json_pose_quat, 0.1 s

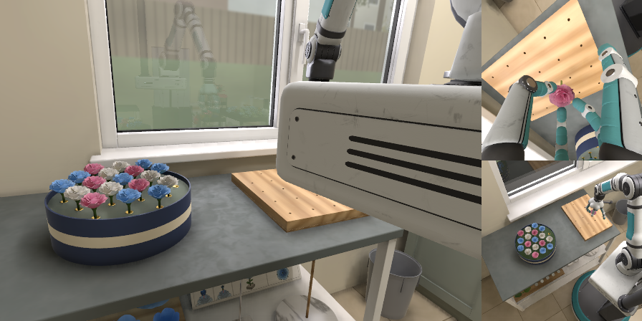R 486 -247 173, 4 0 -100, 19 98 1, 39, tips 0 -27 146, 90 -29 145, 16 22 146, -16 22 146, -88 -29 145. Base. Camera 8 370 347, 76 -59 -28, -61 -79 3
{"arm": {"position": [0.486, -0.247, 0.173], "rotation": [0.017, 0.095, 0.995, 0.003], "gripper": 0.039, "thumb": [0.000, -0.027, 0.146], "index": [0.090, -0.029, 0.145], "middle": [0.016, 0.022, 0.146], "ring": [-0.016, 0.022, 0.146], "little": [-0.088, -0.029, 0.145]}, "base": [0.000, 0.000, 0.000]}

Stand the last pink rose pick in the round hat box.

{"arm": {"position": [0.504, -0.205, 0.175], "rotation": [0.013, 0.096, 0.995, 0.003], "gripper": 0.024, "thumb": [0.000, -0.023, 0.144], "index": [0.089, -0.029, 0.145], "middle": [0.013, 0.019, 0.145], "ring": [-0.014, 0.019, 0.145]}}
